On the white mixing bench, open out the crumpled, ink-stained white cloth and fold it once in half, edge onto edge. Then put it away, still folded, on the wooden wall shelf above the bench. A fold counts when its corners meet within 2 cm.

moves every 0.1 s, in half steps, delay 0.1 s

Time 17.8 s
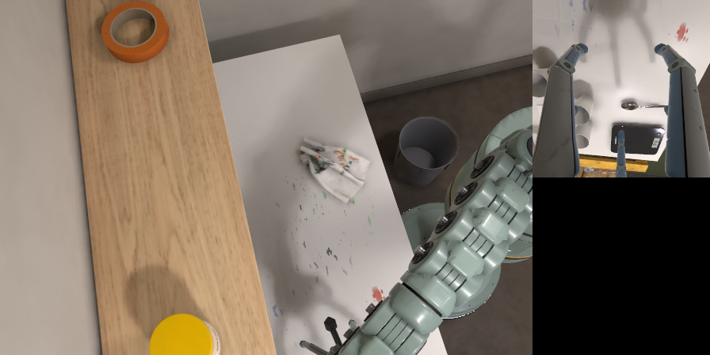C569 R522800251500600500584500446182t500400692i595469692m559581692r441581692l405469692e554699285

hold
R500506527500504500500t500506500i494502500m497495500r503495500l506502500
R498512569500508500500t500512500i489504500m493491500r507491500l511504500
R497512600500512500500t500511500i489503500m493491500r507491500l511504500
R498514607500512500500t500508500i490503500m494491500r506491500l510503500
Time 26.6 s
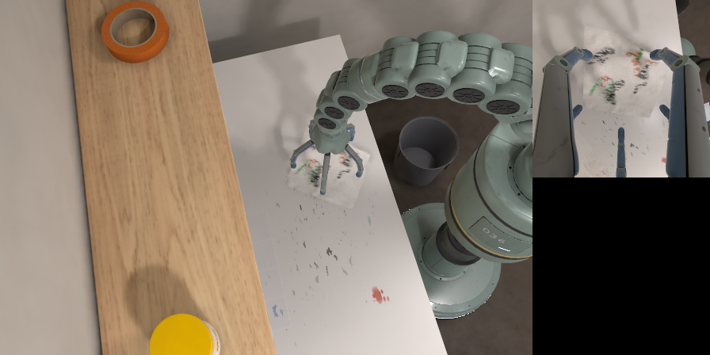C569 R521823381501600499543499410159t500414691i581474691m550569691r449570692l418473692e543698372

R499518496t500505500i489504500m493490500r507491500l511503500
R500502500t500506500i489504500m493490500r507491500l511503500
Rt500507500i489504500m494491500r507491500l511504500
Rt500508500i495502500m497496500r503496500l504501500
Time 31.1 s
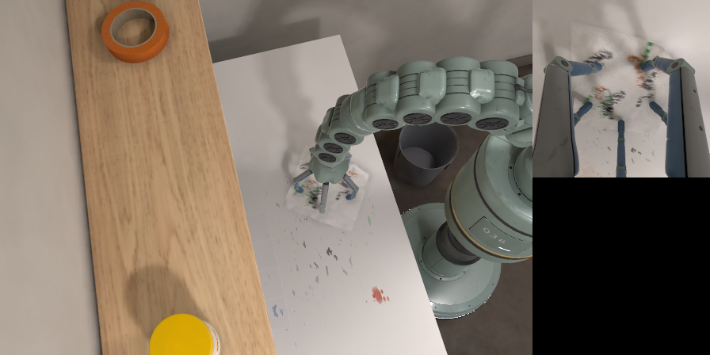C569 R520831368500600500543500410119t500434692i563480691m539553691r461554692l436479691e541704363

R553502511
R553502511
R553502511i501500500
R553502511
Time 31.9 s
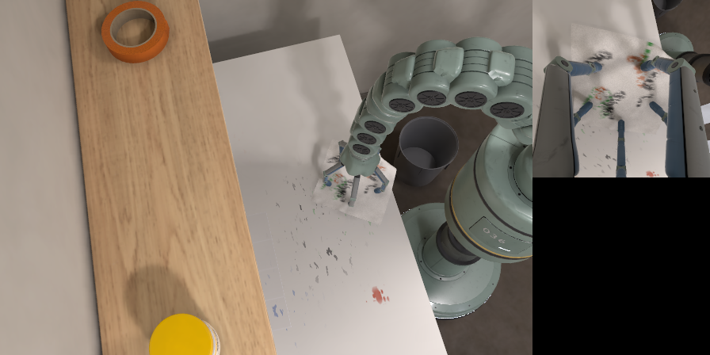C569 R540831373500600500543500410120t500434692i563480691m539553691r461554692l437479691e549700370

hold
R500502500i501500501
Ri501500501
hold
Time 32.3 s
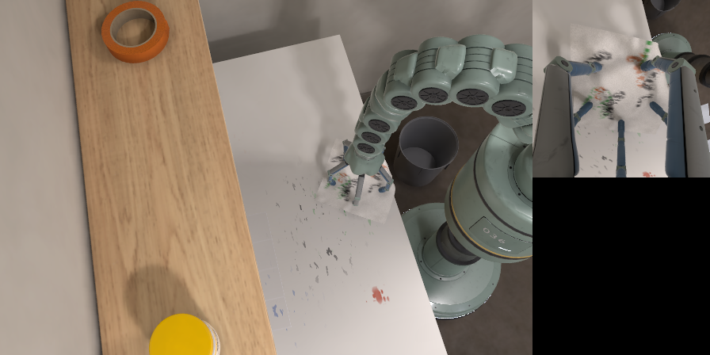C569 R541831373500600500543500410120t500434692i563480691m539554691r461554692l437479691e549700370

R500502500
hold
hold
hold
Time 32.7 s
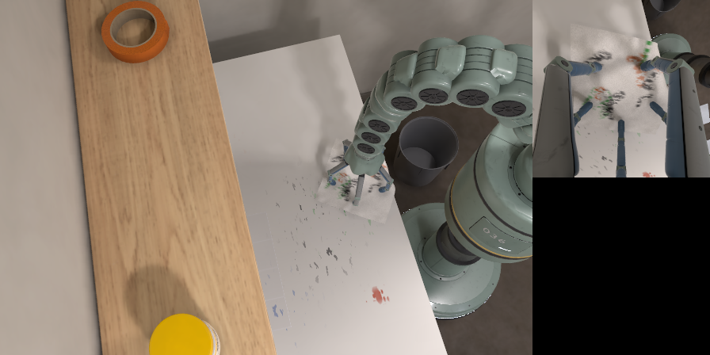C569 R541831373500600500543500410120t500434692i563480692m539554691r461554692l437479691e549700370

Ri501500500
hold
hold
Ri502499499
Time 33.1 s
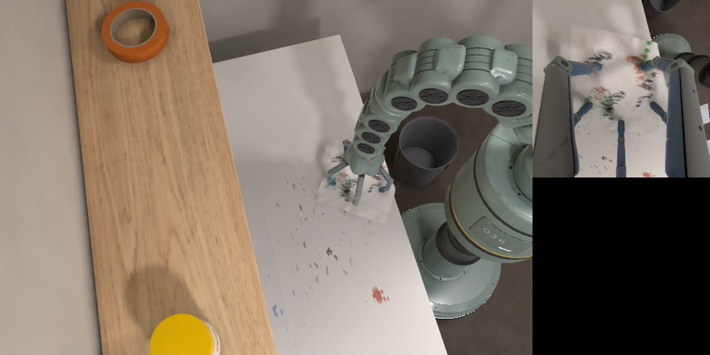C569 R541831373500600500543500410120t500434692i563480692m539554691r461554692l437479691e549700370

hold
Rr500499500
Ri499500500
hold
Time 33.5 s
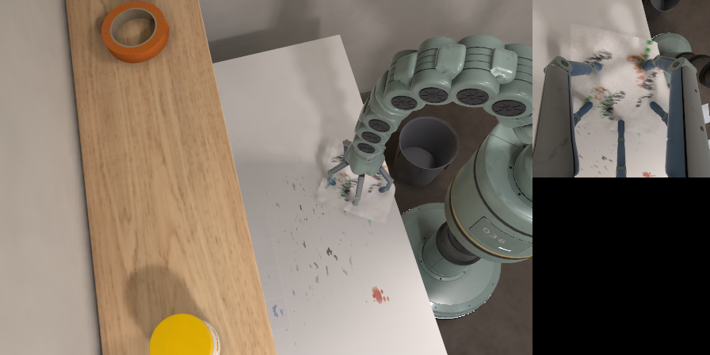C569 R541831373500600500543500410120t500434692i565479691m539554691r461554691l437479691e549701370

R490502498l501500501
R471502494
R455502489
R451502488
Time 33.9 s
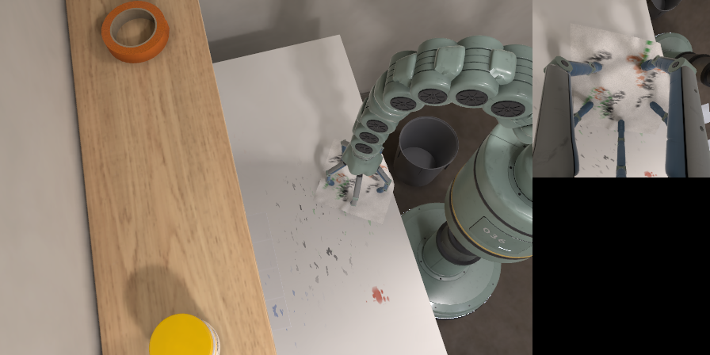C569 R537831372500600500543500410120t500434692i564479691m539554691r461553691l439480692e547701368

R451502488
R450502489l498499500
R448502488l497499500
R448502488l496499500
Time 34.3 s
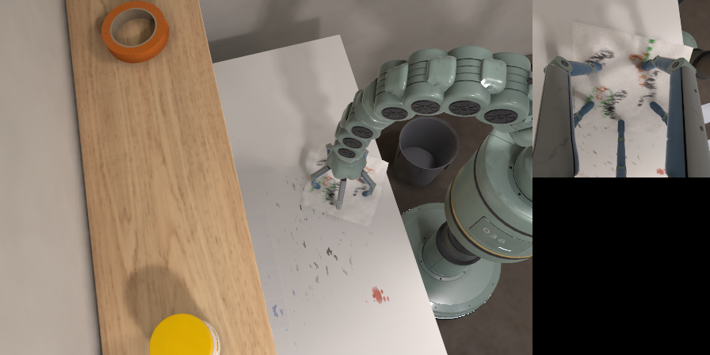C569 R527831370500600500543500410120t500434692i564479691m539554691r461553692l439480692e542703365

R462484488
R486450491e511460476
R508418490l500500499e529430476
R519402491l501500500e542414481
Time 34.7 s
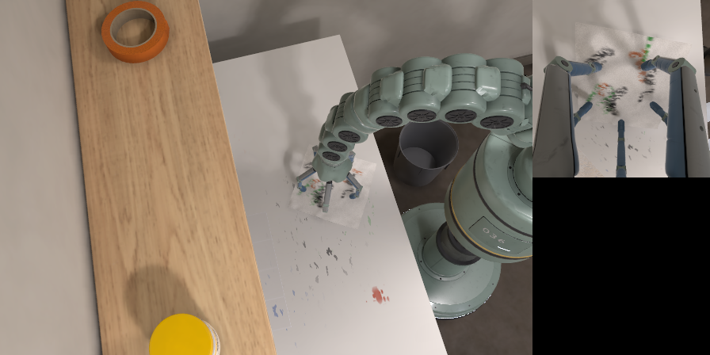C569 R522824368500600500543500410120t500434692i564479691m539554691r461553692l436479692e544696360

R517418492e536430489
R510458496
R504490499
hold
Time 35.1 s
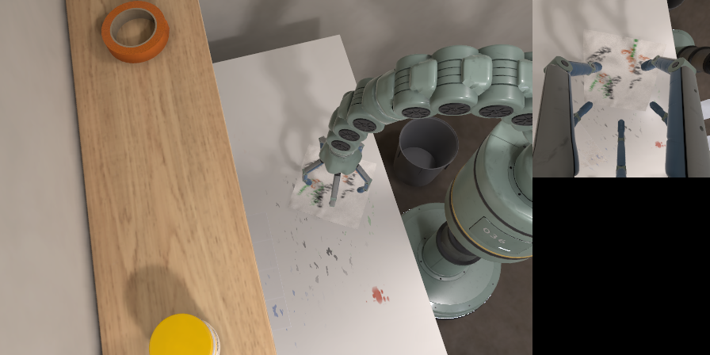C569 R525811366500600500543500410120t500434692i564479691m539554691r461553692l437479692e549686358

hold
hold
Rt500495501i510497501m503504501r497504501l488496500
Rt500483502i532489497m509513502r490513502l470490497
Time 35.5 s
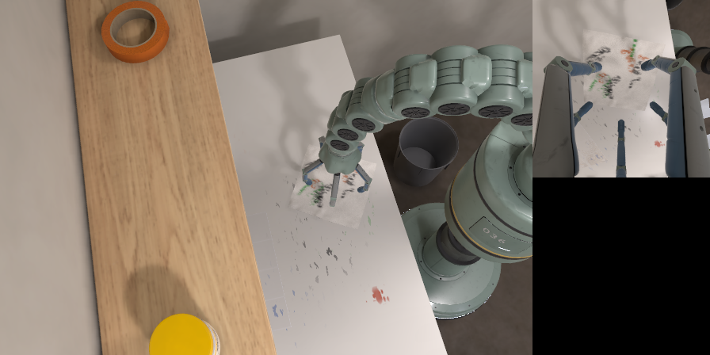C569 R524811366500600500543500410120t500434692i564479691m539554691r461553692l436479692e549687359

Rt500474501i550484490m515521501r485521501l440481483
Rt500476499i561480475m515521499r484522499l443482478
Rt500486499i541487478m510514498
Rt500490498i521493485l487496491
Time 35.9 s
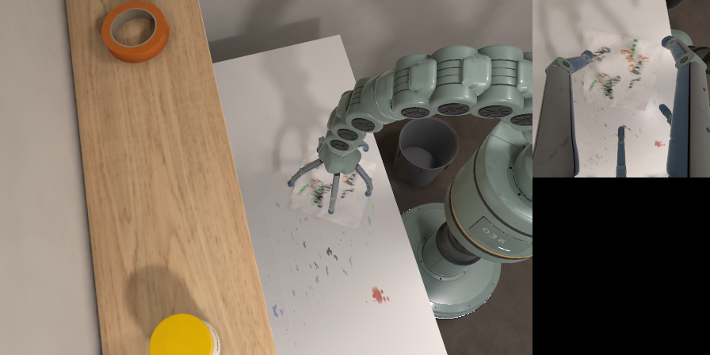C569 R524811366500600500543500410179t500405692i627459675m556578692r443578692l372458674e549687359

Rt500495499i506498495l493498494
Rt500499500
R503502500500498500500t500509500m498498500r502498500
R516510496499488501500t500514500m495493500r505493500
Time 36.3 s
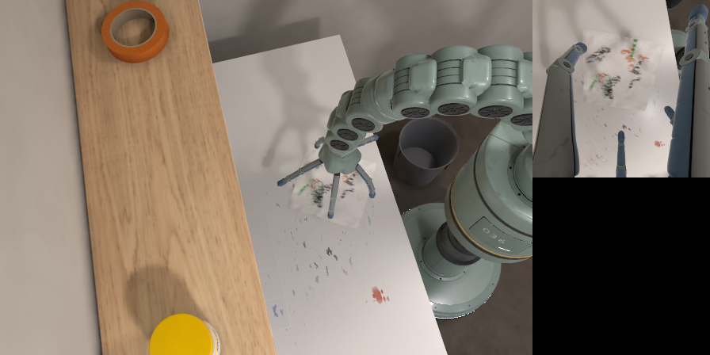C569 R524811366500600500543500410182t500399691i639455665m559581691r441581692l363455667e549687359

R529518493497476503500m493490500r507491500
R534522490496468504500t500508500m493491500r506491500
R534522490496466504500t500505500m493491500r506492500
R537524490496468501500t500505500m493491500r506492500
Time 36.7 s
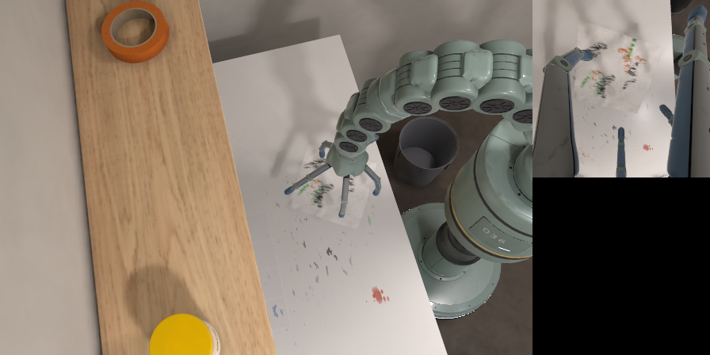C569 R530815365498600497559499419159t500415692i638455666m550569692r449570692l362455666e551688363

R537524490496468501500t500505500m493491500r506492500
R534522490497468503500t500507500m493491500r506492500
R536522489497470503500t500507500m493491500r506492500
R522514494497482503500t500508500m493491500r506492500
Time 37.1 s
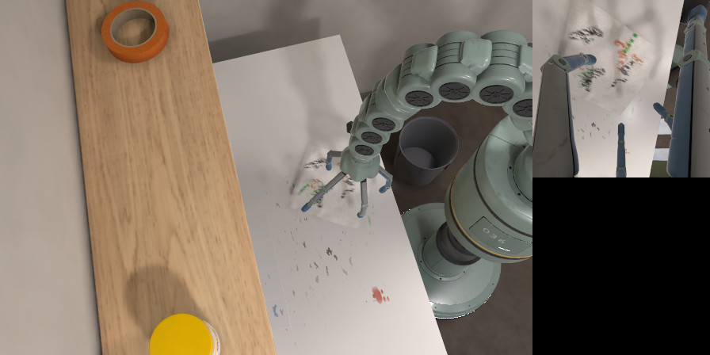C569 R537819363498600494574498433138t500421692i638455666m543559692r456561692l362455666e553690366

Rt500508500m493491500r506491500
Rt500508500m493491500r506491500
Rt500508500m493490500r506491500
Rt500509500m493490500r507491500
